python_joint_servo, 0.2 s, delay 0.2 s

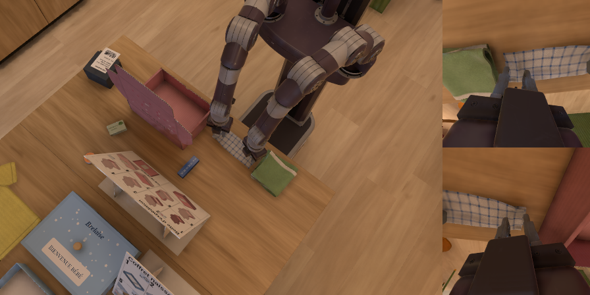R joints -15 61 15 81 1 24 -6, 485 -76 38, -2 0 -100, 34 -94 -1, 31. L joints -13 56 24 77 1 24 -8, 482 91 37, -1 -1 -100, -33 -94 1, 31. Torso joints 811. Base. Camera 968 264 1355, -31 -20 -93, -63 78 4
right.servo_j([-0.258, 1.066, 0.255, 1.412, 0.012, 0.424, -0.096])
right.gripper.move(0.031)
left.servo_j([-0.226, 0.977, 0.419, 1.339, 0.021, 0.415, -0.133])
left.gripper.move(0.031)
torso.move(0.811)
base.move(0.000, 0.000, 0.000)

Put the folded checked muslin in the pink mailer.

right.servo_j([-0.255, 1.076, 0.244, 1.385, 0.007, 0.464, -0.395])
right.gripper.move(0.035)
left.servo_j([-0.216, 0.992, 0.405, 1.309, 0.023, 0.456, -0.447])
left.gripper.move(0.035)
